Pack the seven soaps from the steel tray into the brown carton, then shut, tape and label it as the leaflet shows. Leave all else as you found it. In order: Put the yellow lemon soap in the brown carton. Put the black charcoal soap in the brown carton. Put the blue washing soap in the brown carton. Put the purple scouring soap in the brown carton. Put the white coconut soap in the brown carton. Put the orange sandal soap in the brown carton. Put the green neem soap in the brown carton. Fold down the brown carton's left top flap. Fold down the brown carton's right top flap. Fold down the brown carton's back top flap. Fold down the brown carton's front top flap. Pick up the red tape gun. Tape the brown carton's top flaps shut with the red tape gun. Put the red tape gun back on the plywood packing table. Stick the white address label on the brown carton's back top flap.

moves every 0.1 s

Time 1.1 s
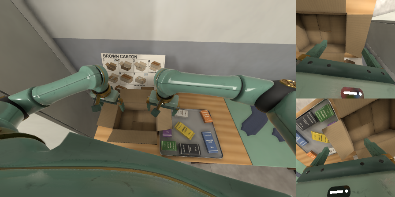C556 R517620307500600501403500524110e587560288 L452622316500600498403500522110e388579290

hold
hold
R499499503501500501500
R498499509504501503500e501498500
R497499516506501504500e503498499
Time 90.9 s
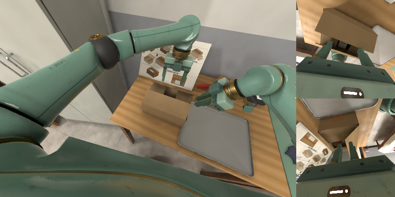C556 R557602309454586522464504407037e621580243 L532598338494599487599504483091e466547321

R554505497499499498515 L488482502501468499500
R556510499 L493492500498467498500
R556512501498500499500 L496496499496468496500
R556512502 L497497499496468495500
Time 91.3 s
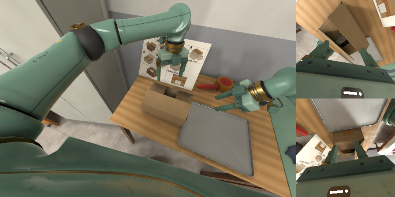C556 R581605309455587520465503406052e628574232 L529593340504599485595501530100e456543324

R555512504499501498500 L497497500497468495500
R556513504499501498500 L496497500497468496500
R555513503499501498500 L496497501497468496500
R555513503499501498500 L496498501496468495500
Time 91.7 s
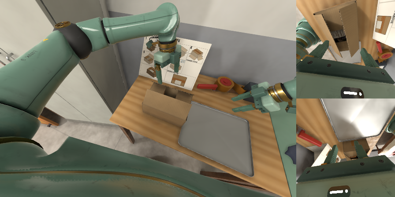C556 R604611310456588519464502407052e630569228 L527592341517598486571498570100e447542325

R555513502499501498500 L495498500496468495500
R555512501498501498500 L495498500497468496500
R555512500 L495498501497468496500
R555513500499500498500 L495498501497468495500
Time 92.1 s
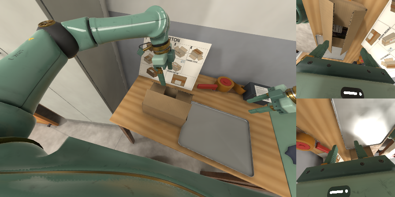C556 R628616311458589517464501407052e631566232 L525591342529595493531498595100e437542325

R554513499499500498500 L495499501497468495500e480492498
R550511499499501497500 L495499501497470496500
R531506500499501498500 L496499500497481498500
R511502500
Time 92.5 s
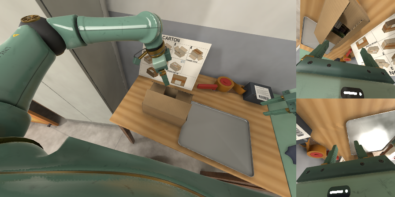C556 R647620310459590517463501407052e629564241 L522591343535594502492501600100e431539325

hold
hold
hold
hold
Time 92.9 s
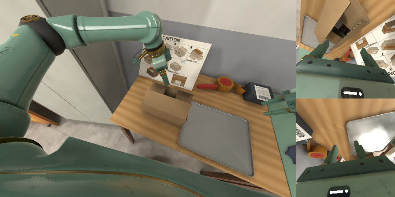C556 R648621310460590516463500407052e629563242 L522591342535594501490502600100e431539325

R499500500
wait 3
R499499500 B500499504
B502495516
B506491533
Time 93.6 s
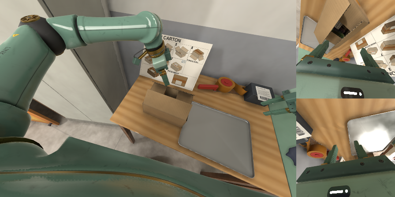C556 R647620310460590516463500407052e629564242 L522591342535594501491502600100e431539325

B509487548
B511484559
B512482566
B513481569
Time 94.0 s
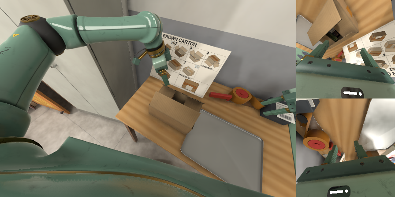C556 R647621310460590516463500407052e629564245 L522591342535594501491502600100e429539323

B513482566
B511484556
B508488544
R500499499 B505492528
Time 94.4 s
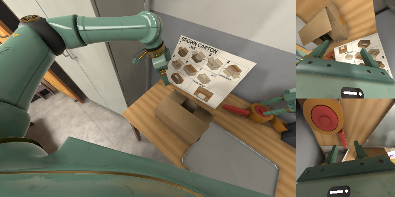C556 R647621310460590516463500407052e629563241 L522591342535594501491502600100e430539324

hold
hold
hold
hold
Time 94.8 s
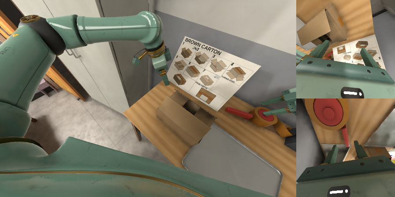C556 R647621310460590516463500407052e629563242 L522591342535594501491502600100e431539325

hold
R494521502500501500500
R488543505500502500500
R485553508500502500500
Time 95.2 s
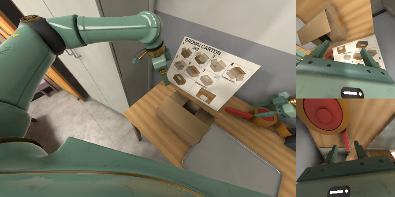C556 R644632312460590517462500408052e627568243 L522591342535594501491502600100e431539325

R486549509501502500500
R488538506
R491525503
R495513501
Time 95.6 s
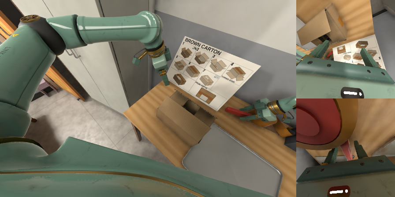C556 R640647314460590518460500408052e621575248 L522591342535594501491502600100e431539325

hold
hold
R500499500500500500460
R500499500500500500460
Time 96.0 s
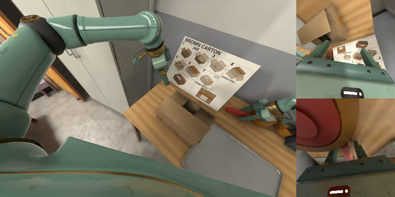C556 R640647314460590518460501408034e621575249 L522591342535594501491502600100e431539325

R500499500500500500460
R500499499500500500479
hold
hold
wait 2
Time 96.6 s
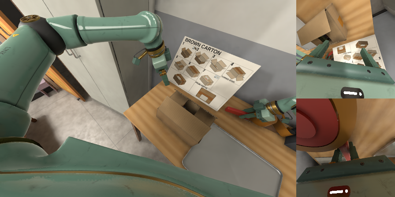C556 R640647314460590518460501408022e621575249 L522591342535594501491502600100e431539325

R500491499
R500480498
R500464499
R498452499
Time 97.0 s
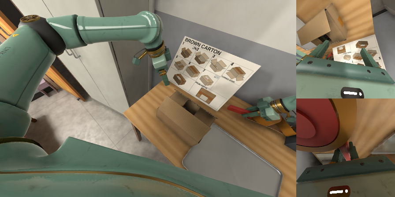C556 R639640314460590518460500408022e624573244 L522591342535594501491502600100e430539325

R495447499
R491448498
R487449498
R485447498
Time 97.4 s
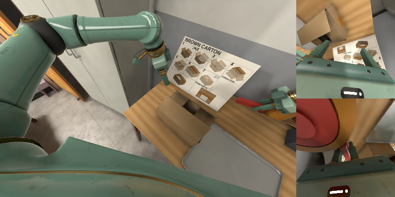C556 R637622314460590518460501408022e630565237 L522591342535594501491502600100e430539325

R484446499
R484447501500500499500
R485448501e504485501
R485447500500500500500
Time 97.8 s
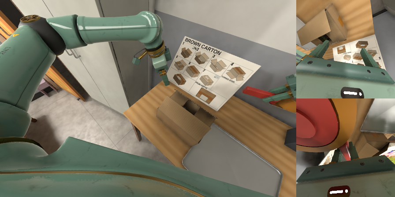C556 R630600314460590518459501409022e633558235 L522591342535594501491502600100e431539325

R485447500
R486447500
R486447500
R486450500500500499500
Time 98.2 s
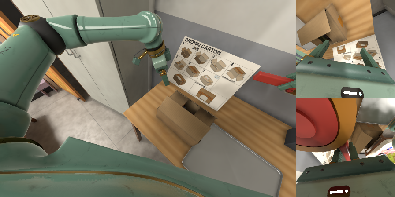C556 R624576314460590518459500409022e633551237 L522591342535594501491502600100e430539325

R490468500
R495487500
hold
hold
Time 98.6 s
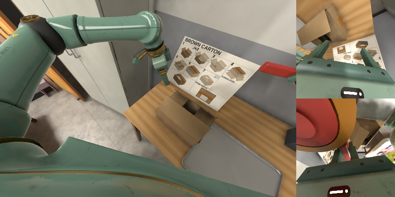C556 R621568314460590518459500409022e633547239 L522591342535594501491502600100e430539325

hold
R500498499500500498500 B499504497
B497511492
B494518485
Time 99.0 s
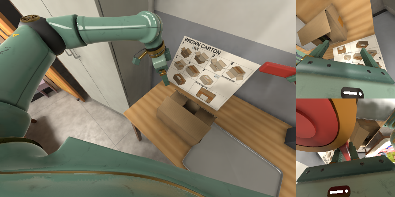C556 R621569314460590518459500409022e633547239 L522591342535594501491502600100e430539324

B492526478
B491533472
B489539467
B488545463
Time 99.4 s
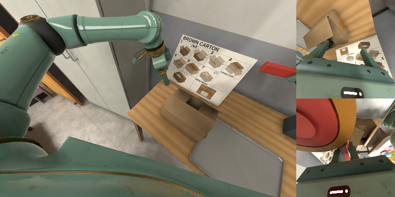C556 R621568314460590518459501409022e631547237 L522591342535594501491502600100e429539325

B487550459
B486553455
B485556454
B484557453
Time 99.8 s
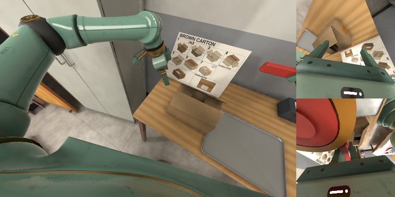C556 R621568314460590518459501409022e633547239 L522591342535594501491502600100e430539325

B484557452
B485556453
B486554456
B487551458
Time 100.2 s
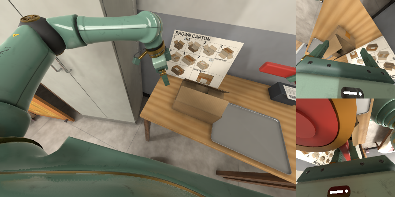C556 R621568314460590519459501409022e633547239 L522591342535594501491502600100e431539325

B488546462
B489540466
R501499499 B490534471
B492527478
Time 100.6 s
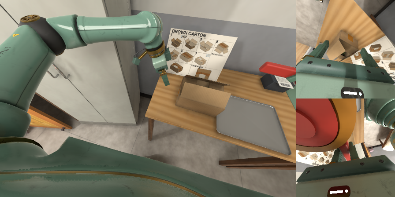C556 R621568314460590518459501409022e634547239 L522591342535594501491502600100e431539325

B494520484
B496512490
hold
hold
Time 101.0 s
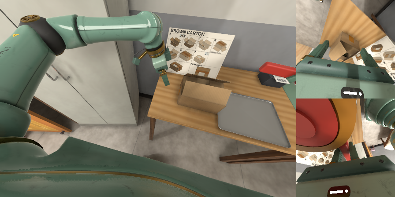C556 R621568314460590518459501409022e634547239 L522591342535593501491502600100e431539325

hold
hold
hold
hold
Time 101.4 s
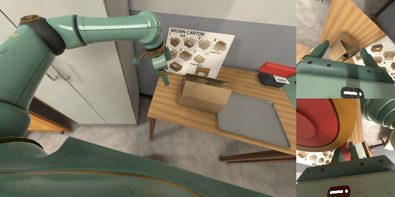C556 R621568314460590518459501409022e634547239 L522591342535594501491502600100e431539325

hold
R505503491505502504500 L519506506500500497500
R509506483510503510500 L538512513501500494500
R513508478513504513500 L550514516501499493500
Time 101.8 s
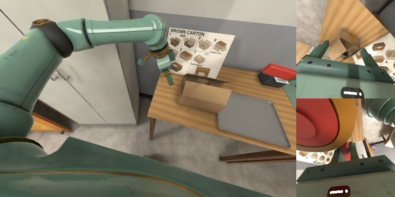C556 R622570312456587523458503409022e635551232 L527593344538593501491503600100e437542325

R513507477513504513500 L551514517501499492500
R511506477512505513500 L551515516502499492500
R510505477512505513500 L551516514502499492500
R511504479512504512500 L551515513502499491500
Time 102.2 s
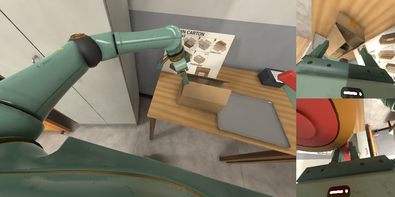C556 R627574302440568543450511414022e636551212 L551600352548588502490503599100e456550323

R510502482512504512500 L547515512502499492497
R509502485512505512500 L534515509502499494507
R509502488512506511500 L520515505501499496479
R510502492512508510500 L509515503
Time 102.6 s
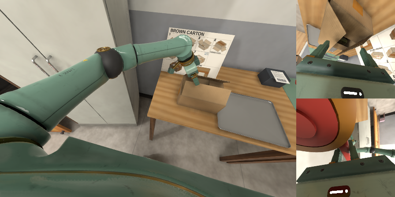C556 R630576296432546557443516419022e635532202 L566607356555583504490503599092e470557318

R509502495512510509500 L504514500501500499469
R508501498512511508500 L501514499
R506500500512512508500 L499514500501500500491
R505500502512512508500 L499515500
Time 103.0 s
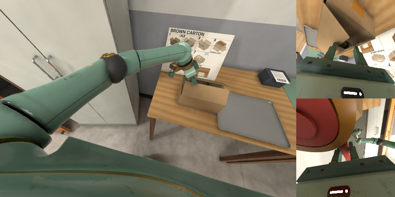C556 R634576296437525574429521433022e634530199 L567612356556583504490502599052e472560317

R504500504511513508500 L499515499500500500496
R503500505511512509500 L500515499
R502499506512512509500 L500516499
R502499508512512508500 L499517498
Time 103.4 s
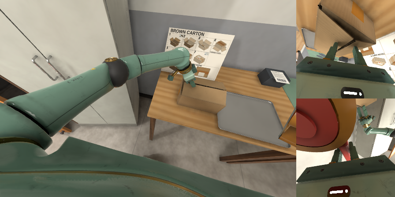C556 R635577298450503586416521450022e634532198 L567618356556583504490502599048e474563315

R502498509511512508500 L499516498
R502499510511512509500 L499512498
R502499511512512509500
R501499513511513509500
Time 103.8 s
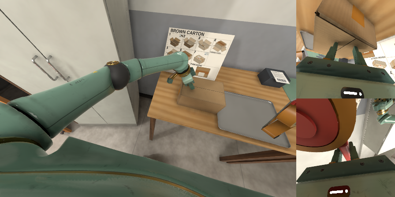C556 R637577302466482592406517469022e635538199 L567622355556583505489502599048e474565314

R501499515511513508500
R501501520509514508500
R502504525507516508500
R501506530505516508500
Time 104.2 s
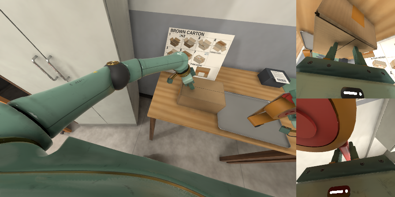C556 R638578311489467594401509492022e636548204 L567622355556583505489502599048e474565314

R501506533505516508500
R501504535506516508500
R500502536506517508500
R500502535505517509500
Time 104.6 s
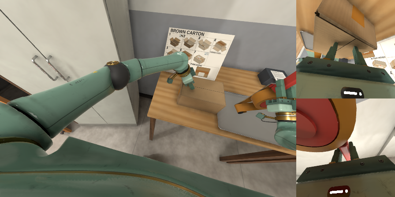C556 R639580325515459590401497515022e633563213 L567622355556583505489502599048e474565314

R500502532505515508500
R500501521504510505500
R500499508
R500497501500501501500 L499502499
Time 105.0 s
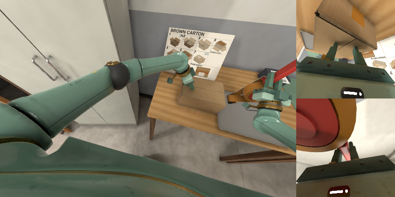C556 R639582334532457584405488530022e629574222 L567622355556583504489502599048e474565314

hold
R500498500501500500500
hold
hold
